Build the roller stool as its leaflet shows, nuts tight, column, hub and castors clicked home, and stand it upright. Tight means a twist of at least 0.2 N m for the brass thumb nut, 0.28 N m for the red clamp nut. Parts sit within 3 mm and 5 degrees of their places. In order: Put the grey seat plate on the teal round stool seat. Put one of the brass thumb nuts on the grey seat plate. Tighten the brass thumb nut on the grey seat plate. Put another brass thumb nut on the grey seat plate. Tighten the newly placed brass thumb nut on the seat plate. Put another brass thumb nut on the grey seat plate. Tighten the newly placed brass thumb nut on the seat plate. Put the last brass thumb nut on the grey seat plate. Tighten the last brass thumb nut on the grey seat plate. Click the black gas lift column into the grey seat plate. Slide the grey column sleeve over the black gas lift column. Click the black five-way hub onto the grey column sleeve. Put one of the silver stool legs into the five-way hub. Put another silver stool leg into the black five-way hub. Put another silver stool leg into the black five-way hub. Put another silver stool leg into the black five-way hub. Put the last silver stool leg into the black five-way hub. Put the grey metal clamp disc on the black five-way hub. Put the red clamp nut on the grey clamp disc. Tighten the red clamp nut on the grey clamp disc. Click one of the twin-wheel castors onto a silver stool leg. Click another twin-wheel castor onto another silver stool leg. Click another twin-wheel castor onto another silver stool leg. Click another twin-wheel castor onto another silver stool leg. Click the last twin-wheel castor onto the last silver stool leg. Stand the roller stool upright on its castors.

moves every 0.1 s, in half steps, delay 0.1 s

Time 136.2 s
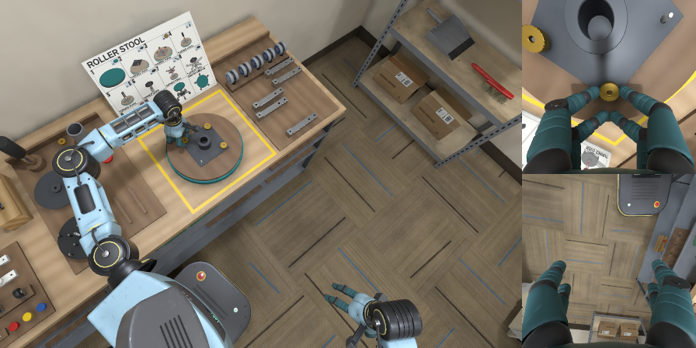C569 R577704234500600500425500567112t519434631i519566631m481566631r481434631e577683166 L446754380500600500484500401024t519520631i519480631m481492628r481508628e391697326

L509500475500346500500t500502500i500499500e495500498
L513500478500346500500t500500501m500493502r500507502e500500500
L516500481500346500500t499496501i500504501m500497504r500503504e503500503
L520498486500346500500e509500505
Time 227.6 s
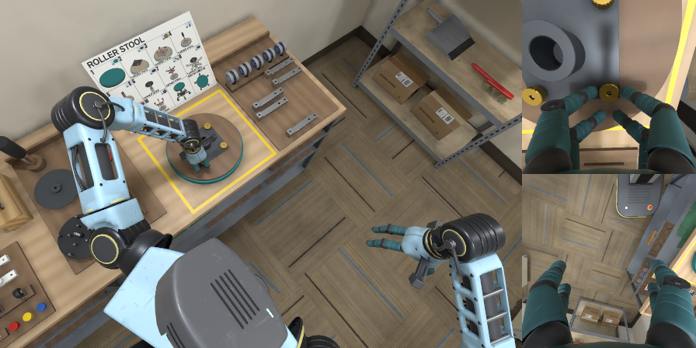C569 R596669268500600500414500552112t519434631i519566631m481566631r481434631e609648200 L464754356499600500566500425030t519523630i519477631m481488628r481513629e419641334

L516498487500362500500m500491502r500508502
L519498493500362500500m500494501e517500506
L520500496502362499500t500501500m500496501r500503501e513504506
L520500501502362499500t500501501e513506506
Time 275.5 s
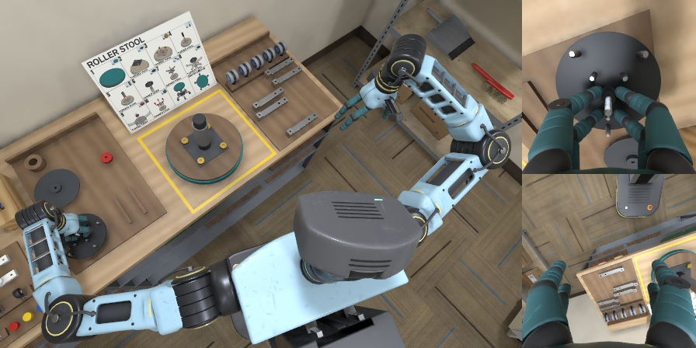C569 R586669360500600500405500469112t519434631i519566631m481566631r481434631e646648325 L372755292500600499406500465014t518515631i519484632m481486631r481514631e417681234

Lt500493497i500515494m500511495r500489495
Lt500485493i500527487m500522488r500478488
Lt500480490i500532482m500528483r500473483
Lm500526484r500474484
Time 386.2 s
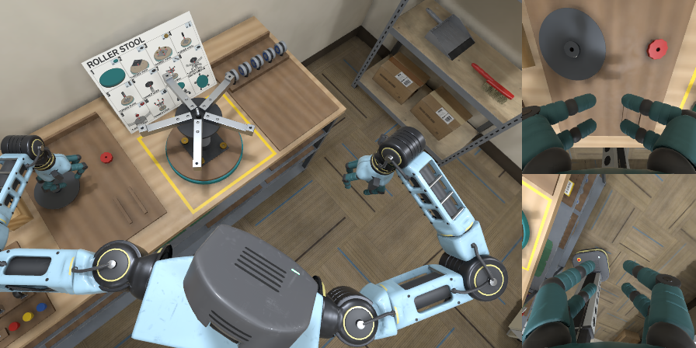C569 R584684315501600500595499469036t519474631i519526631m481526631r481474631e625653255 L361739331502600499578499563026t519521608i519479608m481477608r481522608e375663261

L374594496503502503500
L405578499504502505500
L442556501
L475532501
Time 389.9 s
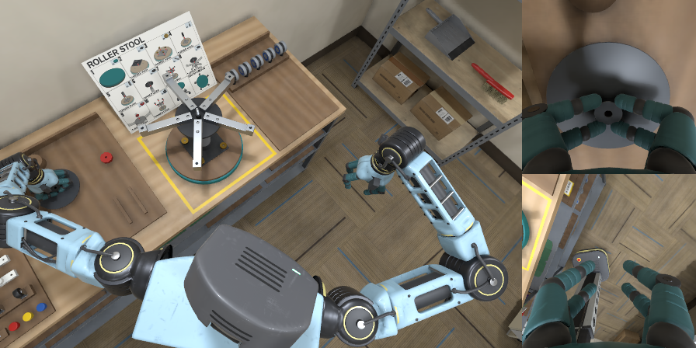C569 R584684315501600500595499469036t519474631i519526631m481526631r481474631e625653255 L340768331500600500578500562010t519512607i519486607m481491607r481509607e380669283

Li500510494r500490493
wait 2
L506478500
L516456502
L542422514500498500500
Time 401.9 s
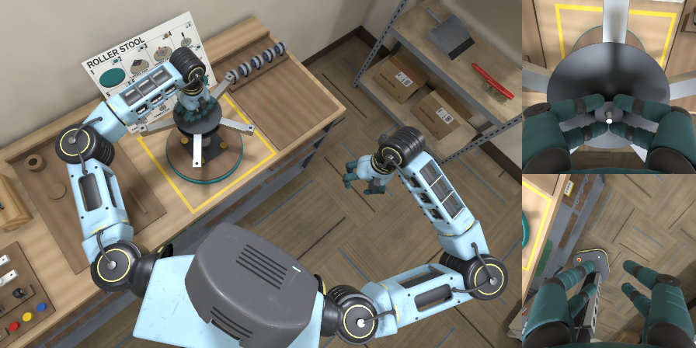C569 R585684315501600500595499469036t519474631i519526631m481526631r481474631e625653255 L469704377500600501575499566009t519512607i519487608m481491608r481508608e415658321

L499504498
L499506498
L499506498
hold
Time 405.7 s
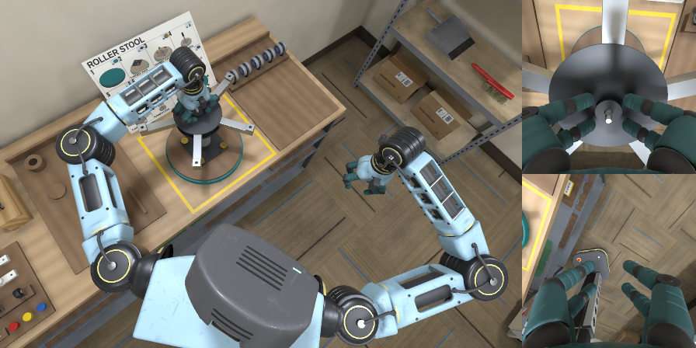C569 R585684315501600500595499469036t519474631i519526631m481526631r481474631e625653255 L469703377500600501575499567031t519523609i519476610m481475610r481525610e416657321

L499440496
L499454496m500501499
L499474498
hold
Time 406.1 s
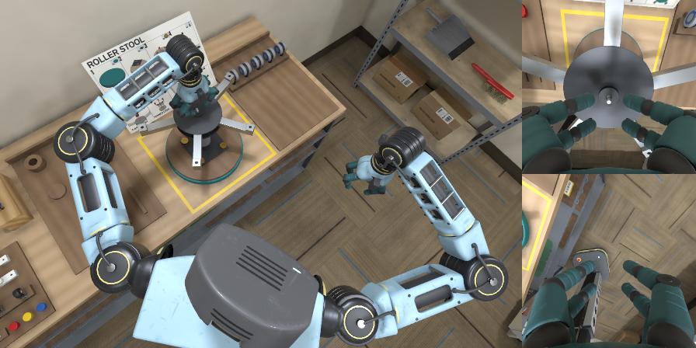C569 R585684315501600500595499469036t519474631i519526631m481526631r481474631e625653255 L469694377500600501575499567031t519523609i519476610m481476609r481524610e417654321

hold
hold
L499498496
Lt500505507i500495506m500495506r500504506
Lt500518517i500482517m500482517r500518517
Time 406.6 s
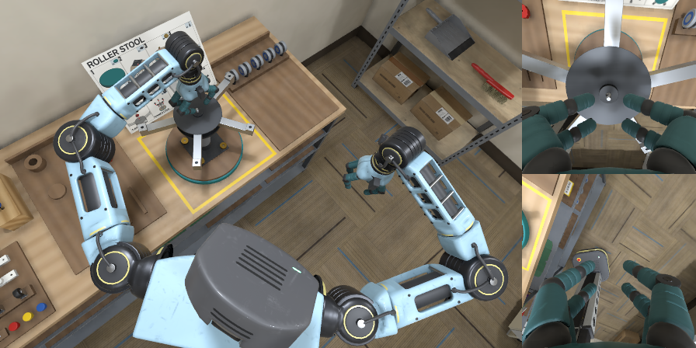C569 R585684315501600500595499469036t519474631i519526631m481526631r481474631e625653255 L469692377500600501575499567032t519524611i519476611m481476611r481525611e417653321

Lt500531521i500467521m500467521r500533521
Lt500534514i500467516m500467516r500533516
Li500473506m500473506r500527506
Lt500510501
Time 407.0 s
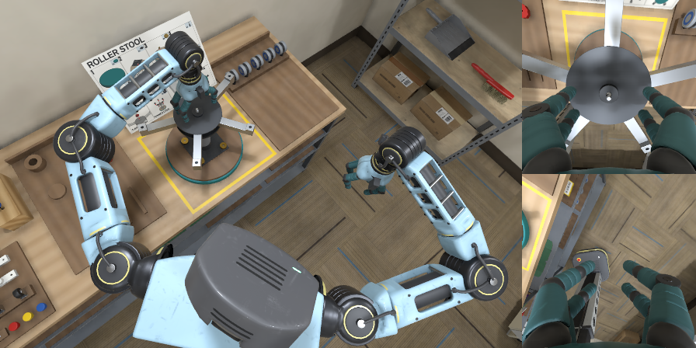C569 R585684315501600500595499469036t519474631i519526631m481526631r481474631e625653255 L469692377500600501575499567098t519558631i519444631m481444631r481556631e417653321

Lt500505500
Lm500498500
L497498497t500496500i500507500m500507500r500494500
L481496497t500489500i500513500m500513500r500488500
L460492492t500489500i500512500m500512500r500488500
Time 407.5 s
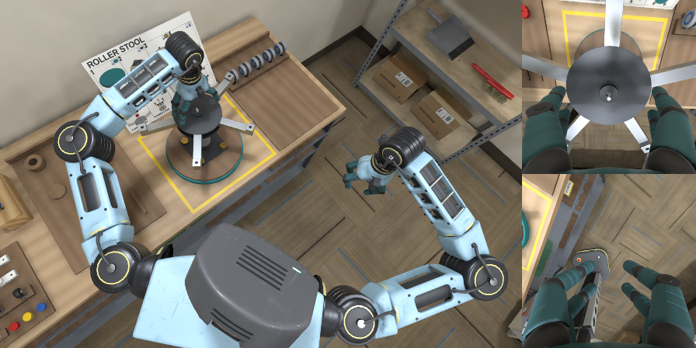C569 R585684315501600500595499469036t519474631i519526631m481526631r481474631e625653255 L468692377500600501575499567109t519562632i519437631m481437631r481563631e416653321

L419486487t500490500i500511500m500511500r500489500
L385480481500502500500t500490500i500512500m500512500r500489500
L356476477t500490500i500512500m500512500r500489500
L344478476t500490500i500511500m500511500r500489500
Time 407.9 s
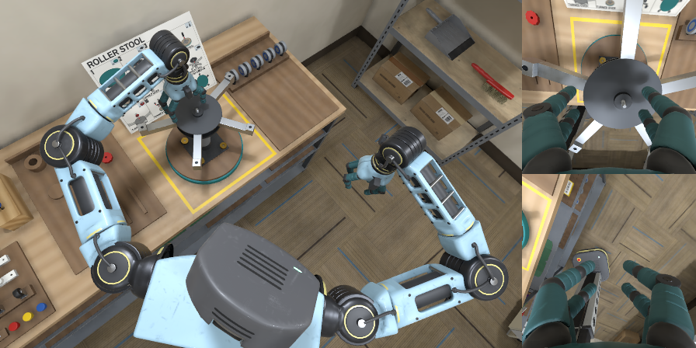C569 R585684315501600500595499469036t519474631i519526631m481526631r481474631e625653255 L455690375500600501575499566080t519548632i519452631m481452631r481549631e405654315

L344488476498502501500t500490500i500511500m500511500r500489500
L349502476t500489500i500512500m500512500r500489500
L360524478498502501500t500489500i500512500m500512500r500488500
L369546479t500499500i500503500m500503500r500497500
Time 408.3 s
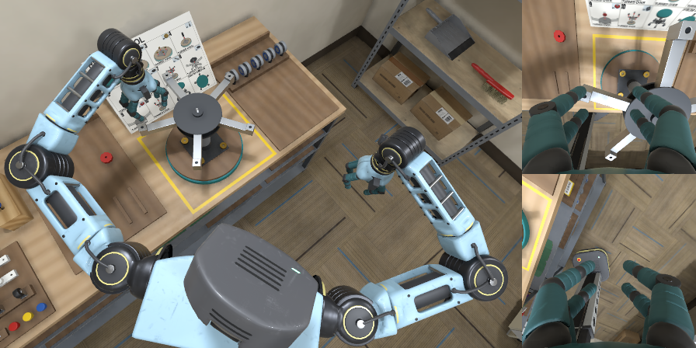C569 R584684315501600500595499469036t519474631i519526631m481526631r481474631e625653255 L429689371501600501576499565054t519536632i519465631m481465631r481536631e393656304

L380572481500502500500t500492498i500512498m500512498r500488498
L390592483501504502500t500497499i500503499m500503499r500497499
L401614483t500490498i500513497m500513497r500487497
L408628485t500500501i500499500m500499500r500500501
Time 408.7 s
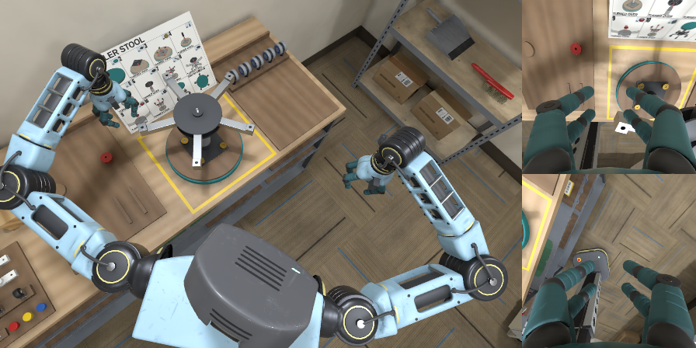C569 R584684315501600500595499469036t519474631i519526631m481526631r481474631e625653255 L411699368501600500576499564039t519529631i519473630m481473630r481528631e387659297

L412638485501502502500t500500501i500497501m500497501
L412640485
L412642485500502500500
L414642484r500501500
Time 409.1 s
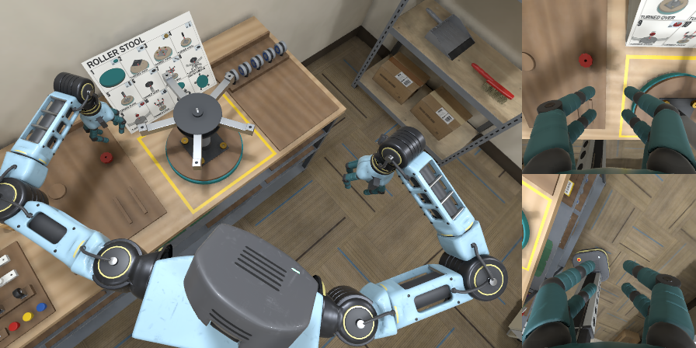C569 R584684315501600500595499469036t519474631i519526631m481526631r481474631e625653255 L396722366501600500577500563039t519528631i519473631m481473631r481527631e383663290

L417640486503502501500
L423634485503502501500e510524515
L444608490
L467578494
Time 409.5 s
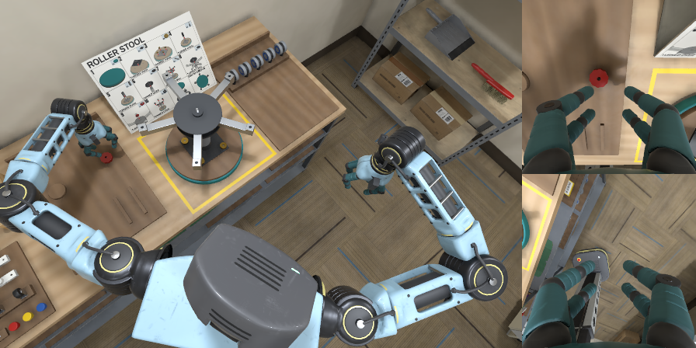C569 R584684315501600500595499469036t519474631i519526631m481526631r481474631e625653255 L382746364501600499578500562040t519528631i519472631m481472631r481528631e383667291

L486544497
hold
hold
hold
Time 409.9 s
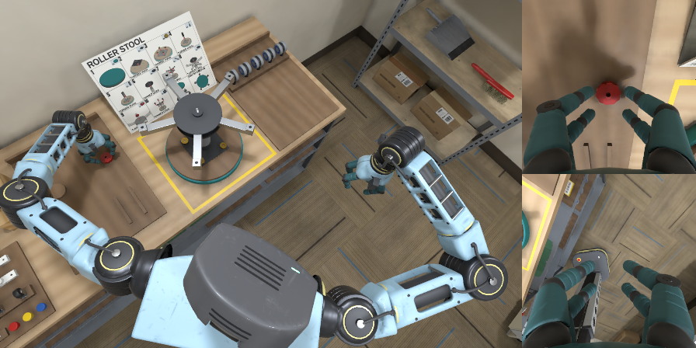C569 R584684315501600500595499469036t519474631i519526631m481526631r481474631e625653255 L377756363501600500578500562040t519528631i519472631m481472631r481528631e385670293

hold
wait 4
L504498499
hold
hold
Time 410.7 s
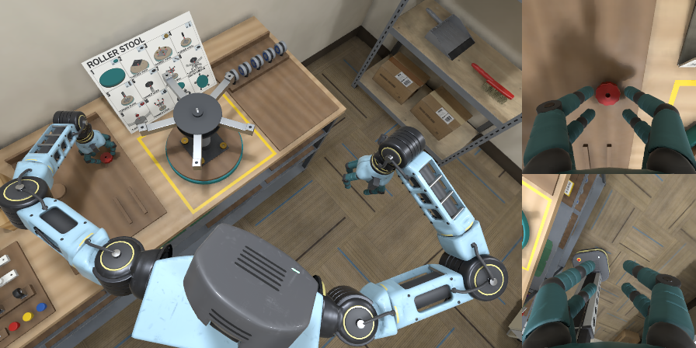C569 R584684315501600500595499469036t519474631i519526631m481526631r481474631e625653255 L378756363501600500578499562040t519528631i519472631m481472631r481528631e385670293

L502498499
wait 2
L500518496
L500538494
L498544494
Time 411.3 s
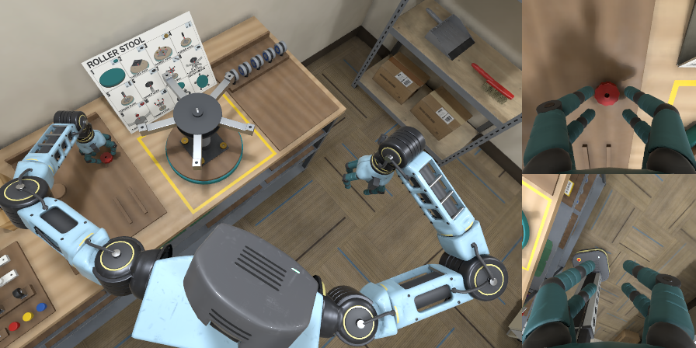C569 R584684315501600500595499469036t519474631i519526631m481526631r481474631e625653255 L378758363501600500578499562040t519528631i519472631m481472631r481528631e386671294

L499538496501500502500
L499522498
L501510497
hold
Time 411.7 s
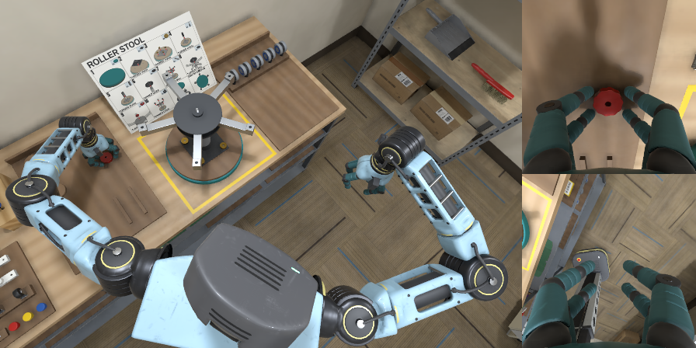C569 R584684315501600500595499469036t519474631i519526631m481526631r481474631e625653255 L378764363500600500578500562040t519528631i519472631m481472631r481528631e387673295

Lt500493500i500506500m500506500r500494500
Lt500487500i500512500m500512500r500488500
Lt500487500i500512500m500512500r500488500
Lt500494500i500511500r500489500
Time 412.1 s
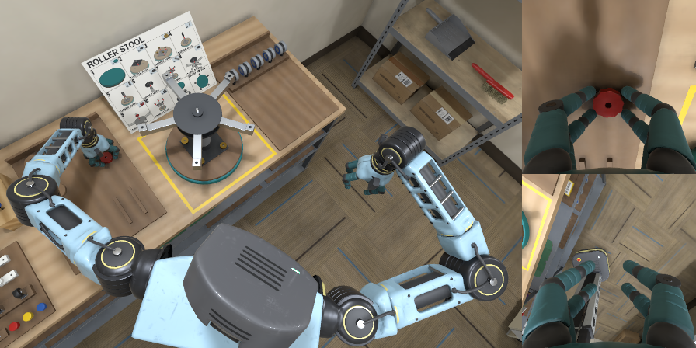C569 R584684315501600500595499469036t519474631i519526631m481526631r481474631e625653255 L378764363500600500578500562025t519520632i519478631m481478631r481521631e387673295

Lt500495497i500506497m500507497r500494497
Lt500487493i500519491m500520491r500482491
Lt500479489i500530484m500531484r500471484
Lt500478490i500532483m500533483r500470484
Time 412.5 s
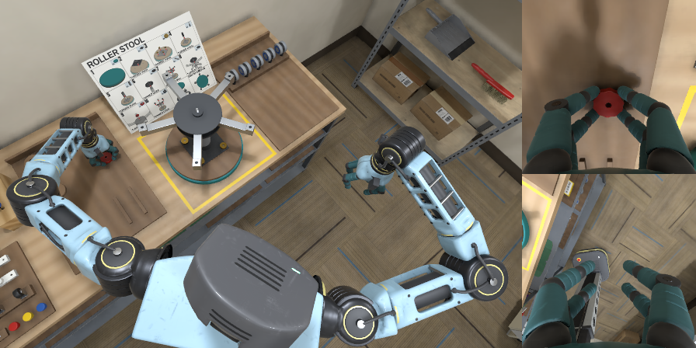C569 R584684315501600500595499469036t519474631i519526631m481526631r481474631e625653255 L378764363500600500578500562021t519518630i519481631m481480631r481518631e387673295

hold
Lt499480491
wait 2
L504476499
L510450498
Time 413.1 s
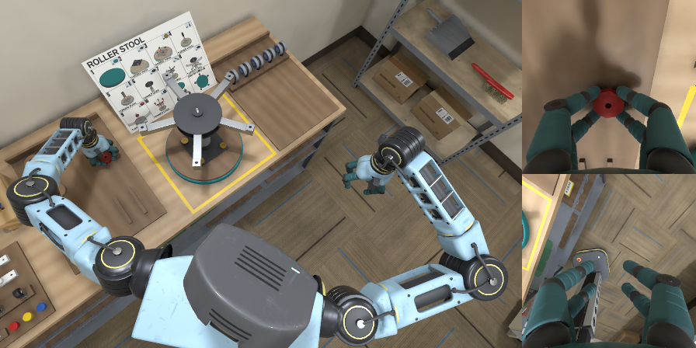C569 R584684315501600500595499469036t519474631i519526631m481526631r481474631e625653255 L378764363500600500578500562020t520517630i519481631m481480631r481517630e387673295

L528414500
L548388502
L562368505500498500500
L572358508
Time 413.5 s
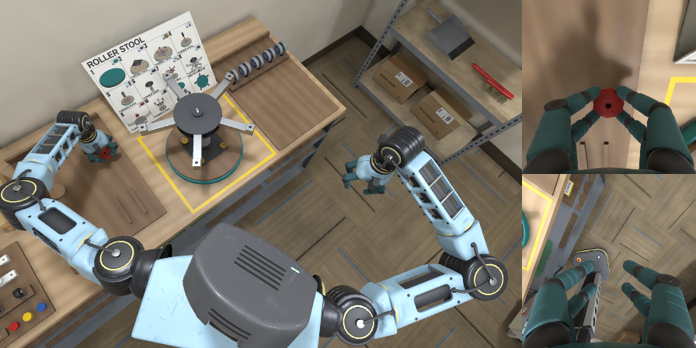C569 R584684315501600500595499469036t519474631i519526631m481526631r481474631e625653255 L383750364500600501578500562019t520517630i519481630m481480631r481517630e383667290

L575356509
L576354508497498499500
L576354507497496499500
L578354508
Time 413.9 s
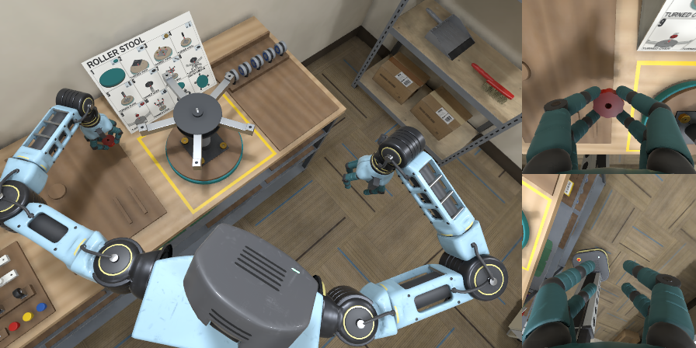C569 R584684315501600500595499469036t519474631i519526631m481526631r481474631e625653255 L393729365500600501578500563019t520517630i519481630m481480631r481517630e382664289

Re500500500 L580358507e520472535
L583364508
L592378509500498500500
L601392512
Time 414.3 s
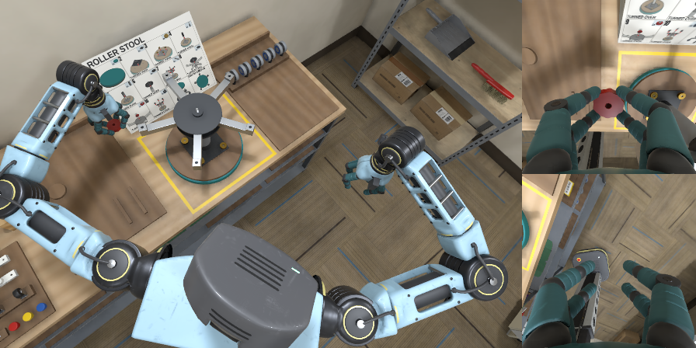C569 R584684315501600500595499469036t519474631i519526631m481526631r481474631e625653255 L408703367500600501577500564019t520517630i519482630m481480631r481517630e386659295

L613412513t498481492i501530484m501532483r501471485
L622430514499498498500
L635452515
L644468516499498498500e574474568
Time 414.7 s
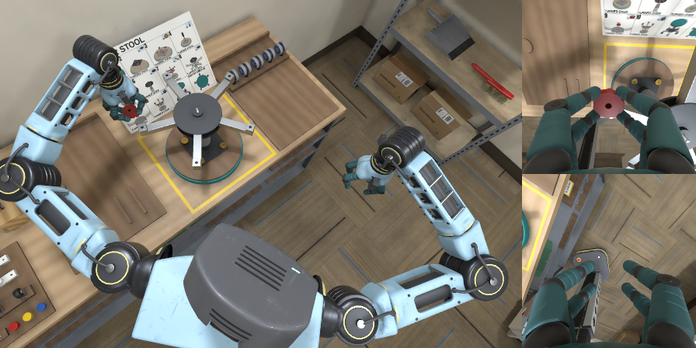C569 R584684315501600500595499469036t519474631i519526631m481526631r481474631e625653255 L424690370500600501576500565019t520517630i519482630m481480631r481518630e392656303

L653484517500498500500
L656492518500496500500i501530484m501532483r501471485
L655498516i501530484m501532483r501471485
L643504514i501530484m501532483r501471485
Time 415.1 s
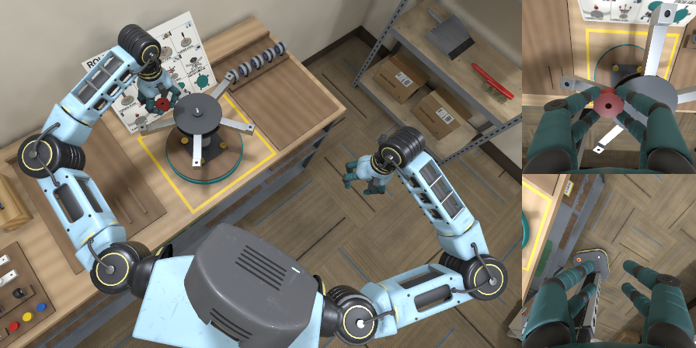C569 R584684315501600500595499469036t519474631i519526631m481526631r481474631e625653255 L449686374500600500575500566019t520517630i519482630m481480631r481518630e405652314

L602516509i501530484m501532483r501471485
L558524505i502530484m501532483r502471485
L522520500i502530484m502532483r502471485
Li502530484m502532483r502471485
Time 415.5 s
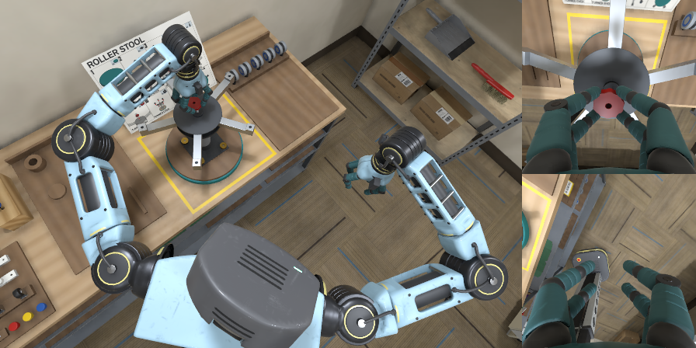C569 R585684315501600500595499469036t519474631i519526631m481526631r481474631e625653255 L468688376499600500574501567019t520517630i519482630m481480631r481518630e417651321

Li502530484m502532483r502471485
Li502530484m502532483r502471485
Li502530484m502532483r502471485
Li502530484m502532483r502471485
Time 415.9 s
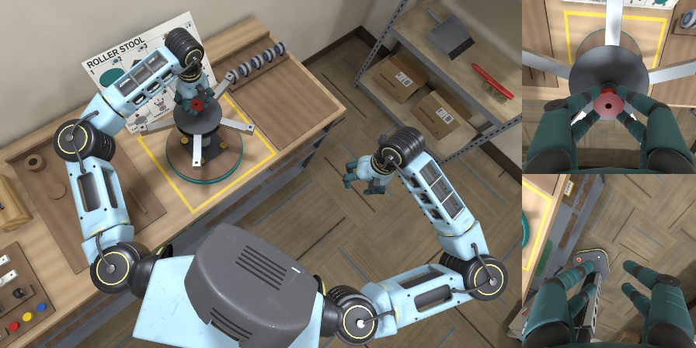C569 R585684315501600500595499469036t519474631i519526631m481526631r481474631e625653255 L469690376500600500575500567019t520517630i519482630m481480631r481518630e418652322

Li502530484m502532483r502471485
Lt498482493i502530484m502532483r502471485
Li502530484m502532483r502471485
Li502530484m502532482r502471485
Li502530484m502532482r502471485
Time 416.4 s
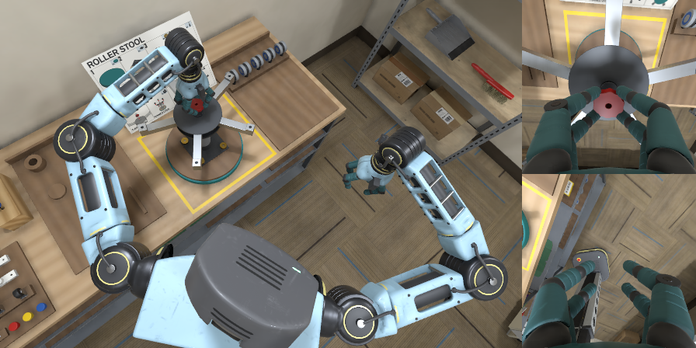C569 R585684315501600500595499469036t519474631i519526631m481526631r481474631e625653255 L469690376500600500575500567019t520517630i519482630m481481631r481518630e418652322

Li502530484m502532482r502471485
Li502530484m502532483r502471485
Li502530484m502532483r502471485
L497500497i502530484m502532482r502471484
Li502530484m502532482r502471484
Li502530484m502532482r502471484
Li502530484m502532482r503471484
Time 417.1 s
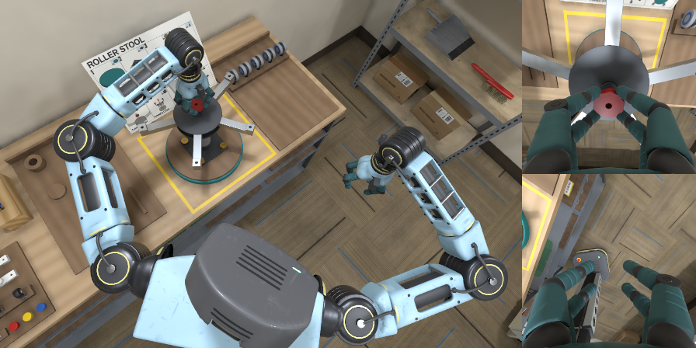C569 R585684315501600500595499469036t519474631i519526631m481526631r481474631e625653255 L469690376500600500575500567019t520517630i519482630m481481630r481518630e417652321

Li503530484m502532482r503471484
Li503530484m503532482r503471484
Li503530484m503532482r503471484
Li503530484m503532482r503471484
L499500496i503529484m503532482r503471484
L499504498i503529484m503532482r503471484
L497508499t497481492i503529484m503532482r503470484
L497510499i503529485m503532483r503470485
L497512499i503529485m503532483r503470485
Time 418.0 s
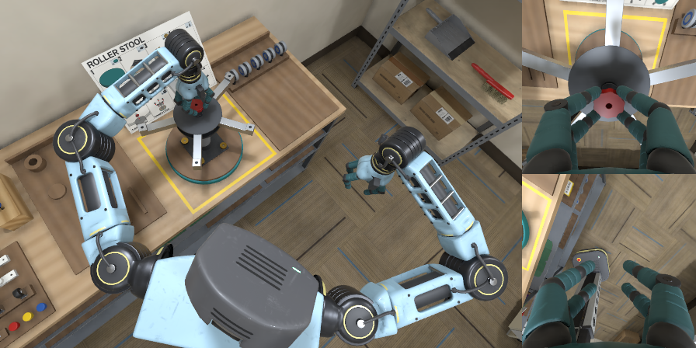C569 R585684315501600500595499469036t519474631i519526631m481526631r481474631e625653255 L469691376500600500575500567019t520517630i519482630m481481630r481518630e417653321

L499514498i503529485m503532483r503470485
L499514498i503529484m503532482r503470484
L499514498i503529485m503532483r503470485
L499494496i503529485m503532483r503470485
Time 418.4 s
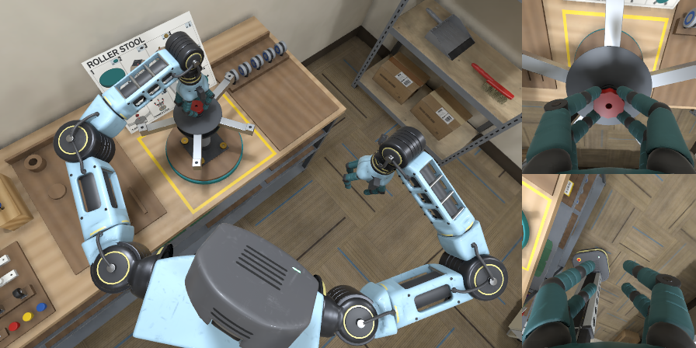C569 R585684315501600500595499469036t519474631i519526631m481526631r481474631e625653255 L469693377500600500575500567019t519518630i519482630m481481630r481518630e417654321

Li503529485m503532483r503470485
Li503529485m503532483r503470485
Li503529485m503532483r503470485
Li503529485m503532482r503470484
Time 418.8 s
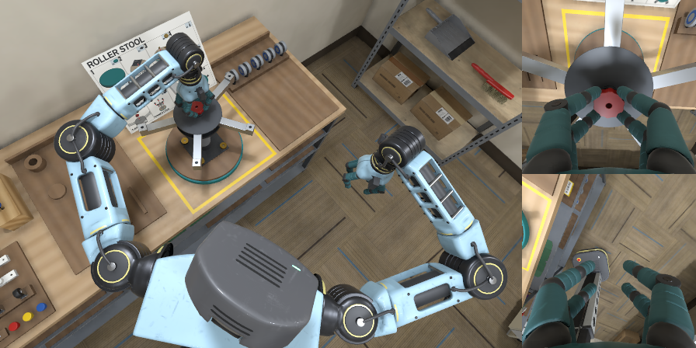C569 R585684316501600500595499469036t519474631i519526631m481526631r481474631e625653255 L468694377500600500575500567019t519518630i519482630m481481630r481518630e417654321

Li503529485m503532482r503470484
Li503529485m503532483r503470485
L500504500i503529485m503532483r503470485
L500506500i503529485m503532482r503470484
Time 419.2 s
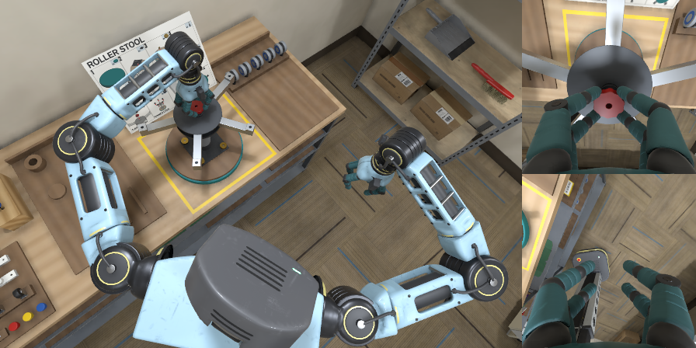C569 R585684315501600500595499469036t519474631i519526631m481526631r481474631e625653255 L469693376500600500575500567019t519518630i519482630m481481630r481518630e417653321

L499508498i503529485m503532482r503470484
L497506499i503529485m503532482r503470484
Li503529485m503532483r503470485
L499504498i503529485m503532483r503470485
L500502500i503529485m503532482r503470484
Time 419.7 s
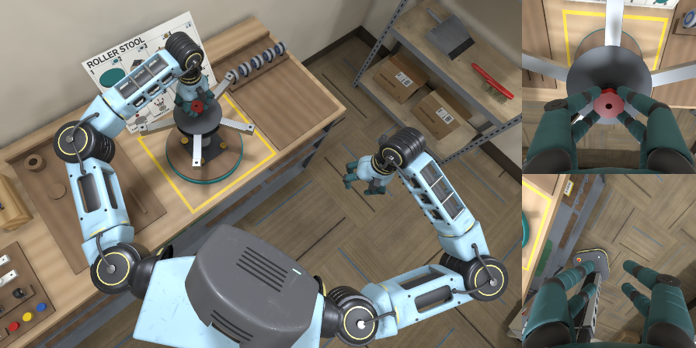C569 R585684315501600500595499469036t519474631i519526631m481526631r481474631e625653255 L469693376500600500575500567019t519518630i519482630m481481630r481518630e417653321

L498502501i503529485m503532482r503470484
L499500498i503529485m503532482r503470484
L500498496i503529485m503532482r503470484
L500498496i503529485m503532482r503470484
L499500498i503529485m503532482r503470484
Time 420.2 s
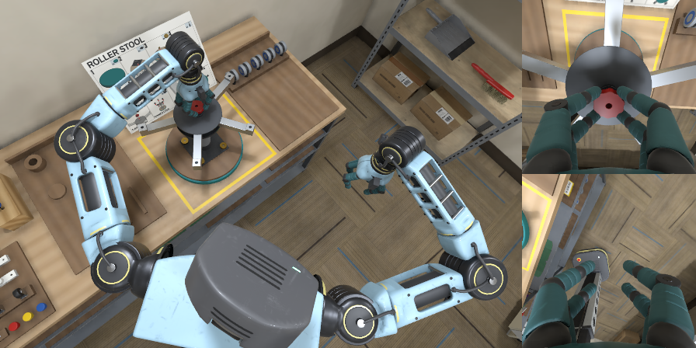C569 R585684316501600500595499469036t519474631i519526631m481526631r481474631e625653255 L469693377500600500575500567019t519518630i519482630m481481630r481518630e417654322

L499504498i503529485m503532482r503470484
L499506498i503529485m503532482r503470484
L499508498i503529485m503532482r503470484
L499508498i503529485m503532482r503470484
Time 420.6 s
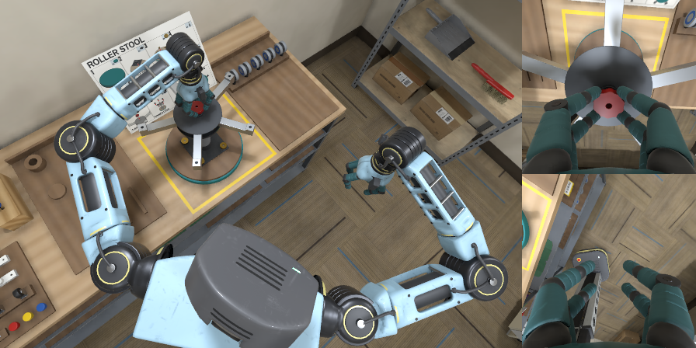C569 R585684315501600500595499469036t519474631i519526631m481526631r481474631e625653255 L469694377500600500575500567019t519518630i519482630m481481630r481518630e417654322

L499508496i503529485m503532482r503470484
L500508496i503529485m503532482r504471484
L499508498i504529485m503532482r504470484
L499510498i504529485m503532483r504471485
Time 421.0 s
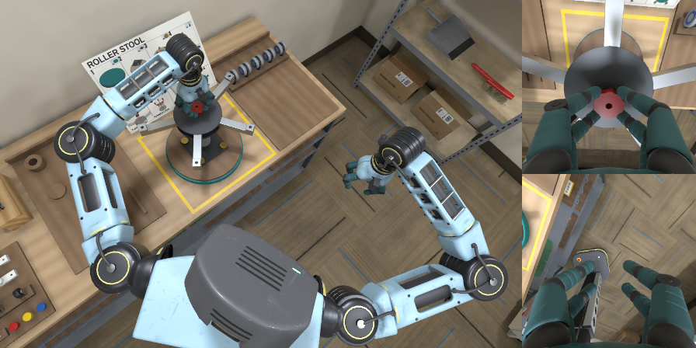C569 R585684315501600500595499469036t519474631i519526631m481526631r481474631e625653255 L469694377500600501575499567019t519518630i519482630m481481630r481518630e417654322

L499508498499500503500i504529485m503532483r504471485
Li504529485m503532483r504471485
L499506498i504529485m503532483r504471485
Li504529485m503532483r504471485
L499498498500500500500i504529485m503532483r504471485
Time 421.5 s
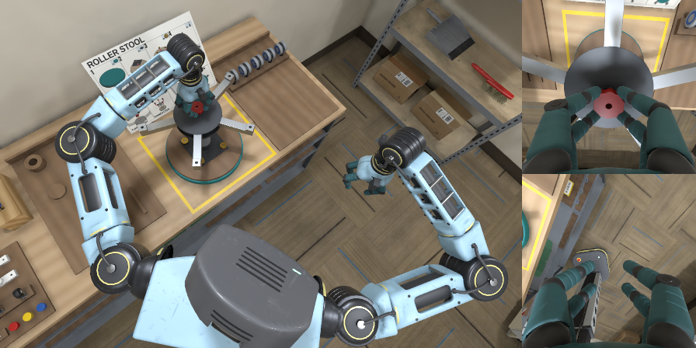C569 R585684315501600500595499469036t519474631i519526631m481526631r481474631e625653255 L469694377499600500575500567019t519518630i519482630m481481630r481518630e417654322

Li504529485m503532483r504471485
L499500498i504529485m504532483r504471485
Li504529485m504532482r504471485
Li504529485m504532482r504471485
L499500498500502500500t498481492i504528485m504531483r504471485
L499500498500530500500t498484494i504524489m504527487r504476489
L499500498500574500500t498487495i504520491m504523489r504480491
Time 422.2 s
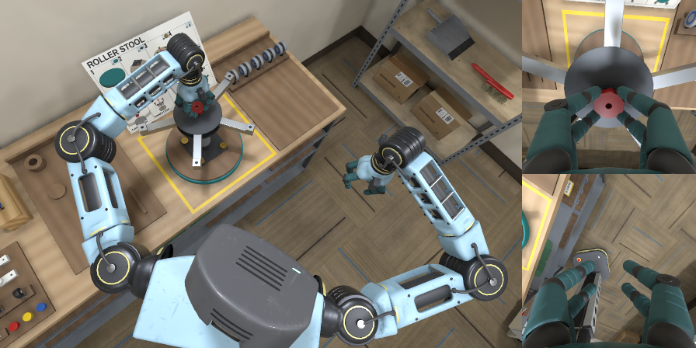C569 R585684315501600500595499469036t519474631i519526631m481526631r481474631e625653255 L469694377499600500575500566020t519518630i519482630m481481630r481518630e417654322

L499500498500608500500t499488496i504518493m504521491r504482493
L499500498500626500500t499489497i504516494m504519492r504484494
L497500499500632500500t499490497i504515494m504518492r504485494
L497500499501634502500i504514495m504517493r504486495
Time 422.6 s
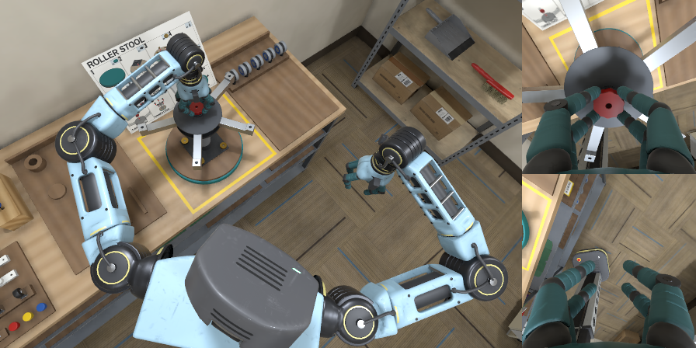C569 R585684315501600500595499469036t519474631i519526631m481526631r481474631e625653255 L469694377500600500598500521020t519518631i519481630m481481630r481518630e417654322

L497500499501634502500t499490497i504514495m504517493r504486495
L499500498499634503500t499491497i504513495m504516494r504486495
L497500499498634501500i504513495m504516494r504487495
L497500499498636501500i504513495m504515494r504487495
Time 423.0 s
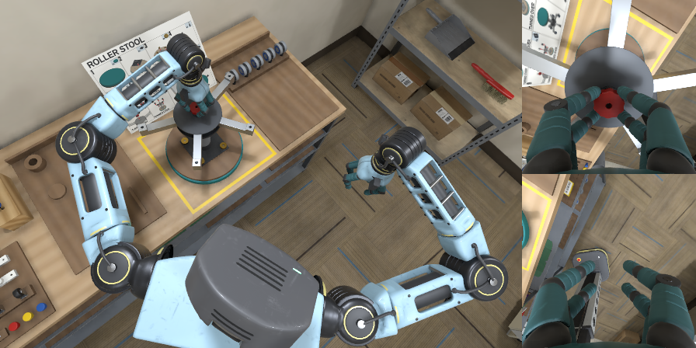C569 R585684315501600500595499469036t519474631i519526631m481526631r481474631e625653255 L469694377499600500579501438021t519518631i519481630m481481630r481519630e417655322

L497500499500636500500i504512495m504515494r504487495
L497500499500636500500i504512495m504515494r504487495
L497500499500634500500i504512496m504515495r504487496
L497500499501632502500t499492497i503511496m503513495r503488496
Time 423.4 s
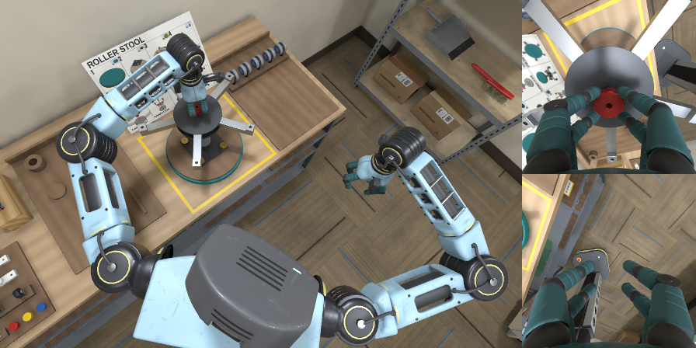C569 R585684315501600500595499469036t519474631i519526631m481526631r481474631e625653255 L469694377500600500512500401021t519518631i519481630m481481630r481519630e417655322

L497500499501568502500t499496499i502505499m502506498r502495499
L497500499501476502500t500501500i500499500m500499500r500501500e502492499
L497500499500400500500t500503500i500497500m500497500r500503500
L497502499500362500500t500504500i500496500m500496500r500505500
